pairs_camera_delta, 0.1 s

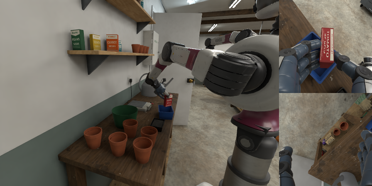R 607 -208 1184, -2 96 27, -90 11 -42, 126, tips 0 -75 145, 23 74 147, 0 74 147, -23 74 147. L 222 28 1086, 60 57 56, 54 23 -81, 20, tips 0 21 144, 23 -17 146, 0 -17 146, -23 -17 146. Camera 1378, 2 -96 -27

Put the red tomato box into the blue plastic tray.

R: position x=+0 y=+0 z=+0 | L: position x=+2 y=+3 z=+4 rotation rx=+0.0 ry=-0.1 rz=-0.1 grip=-15 thumb thumb_x=+0 thumb_y=-16 thumb_z=-6 index index_x=+0 index_y=+10 index_z=-3 middle middle_x=+0 middle_y=+9 middle_z=-3 ring ring_x=+0 ring_y=+7 ring_z=-2
